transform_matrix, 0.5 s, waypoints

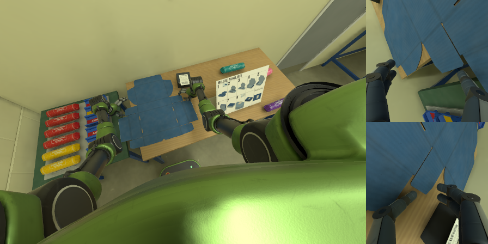R 687 -201 33, 46 51 -73, 49 54 68, 39, tips 0 -29 145, 12 28 147, -12 28 147. L 706 278 56, 51 -46 -73, -54 49 -68, 125, tips 0 71 145, 12 -70 147, -12 -70 147. Base. Camera 92 -17 892, 39 -12 -91, -30 -95 0
right matrix: -0.743 0.489 0.457 0.687 0.670 0.543 0.507 -0.201 -0.001 0.682 -0.731 0.033; gripper: 0.039; thumb: 0.000 -0.029 0.145; index: 0.012 0.028 0.147; middle: -0.012 0.028 0.147
left matrix: -0.666 -0.544 0.511 0.706 -0.746 0.486 -0.456 0.278 0.000 -0.685 -0.729 0.056; gripper: 0.125; thumb: 0.000 0.071 0.145; index: 0.012 -0.070 0.147; middle: -0.012 -0.070 0.147
base: 0.000 0.000 0.000

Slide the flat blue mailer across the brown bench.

right matrix: -0.743 0.490 0.457 0.687 0.670 0.544 0.506 -0.201 -0.001 0.682 -0.732 0.032; gripper: 0.041
left matrix: -0.666 -0.544 0.511 0.706 -0.746 0.486 -0.455 0.278 0.000 -0.684 -0.729 0.053; thumb: 0.000 0.071 0.146; index: 0.012 -0.071 0.146; middle: -0.012 -0.071 0.146
base: 0.000 0.000 -0.001
